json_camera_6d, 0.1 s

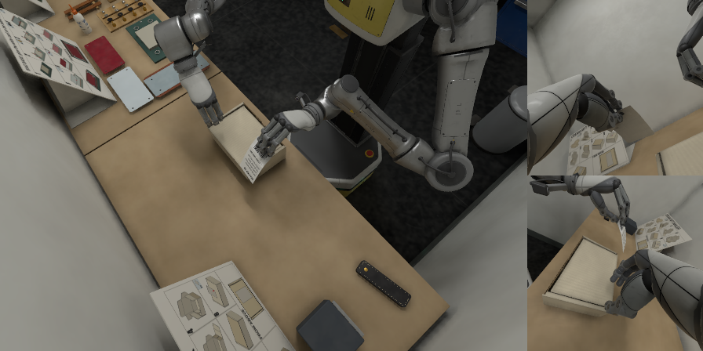R -154 -197 867, 9 40 91, 43 81 -40, 40, tips 14 23 134, 25 79 135, 7 79 135, -11 80 131. L 1 -77 756, -65 71 26, 43 6 90, 0, tips 18 -46 133, 28 -55 134, 7 -58 136, -11 -51 129. Base. Camera 1654, -5 -40 -91
{"right": {"position": [-0.154, -0.197, 0.867], "rotation": [0.896, -0.434, 0.095, 0.434, 0.809, -0.396], "gripper": 0.040, "thumb": [0.014, 0.023, 0.134], "index": [0.025, 0.079, 0.135], "middle": [0.007, 0.079, 0.135], "ring": [-0.011, 0.080, 0.131]}, "left": {"position": [0.001, -0.077, 0.756], "rotation": [-0.629, -0.698, 0.342, 0.426, 0.058, 0.903], "gripper": 0.000, "thumb": [0.018, -0.046, 0.133], "index": [0.028, -0.055, 0.134], "middle": [0.007, -0.058, 0.136], "ring": [-0.011, -0.051, 0.129]}, "base": [0.000, 0.000, 0.000]}

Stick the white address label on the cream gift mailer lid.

{"right": {"position": [-0.154, -0.197, 0.867], "rotation": [0.896, -0.434, 0.095, 0.434, 0.809, -0.396], "gripper": 0.040, "thumb": [0.014, 0.023, 0.134], "index": [0.025, 0.079, 0.135], "middle": [0.007, 0.079, 0.135], "ring": [-0.011, 0.080, 0.131]}, "left": {"position": [-0.024, -0.118, 0.779], "rotation": [-0.617, -0.709, 0.341, 0.426, 0.064, 0.902], "gripper": 0.000, "thumb": [0.014, -0.070, 0.122], "index": [0.022, -0.043, 0.128], "middle": [0.006, -0.048, 0.130], "ring": [-0.011, -0.050, 0.129]}, "base": [0.000, 0.000, 0.000]}
